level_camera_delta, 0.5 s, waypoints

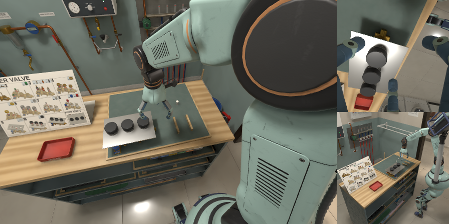R -50 466 372, 1 100 -1, 3 -1 -100, 95, tips 0 -54 147, 49 28 147, -49 28 146. Base. Head -17 52. Camera 669, 0 78 62, 100 0 0

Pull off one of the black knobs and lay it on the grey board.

R442551503501463502476t500507500i492495500m508495500 B500500500
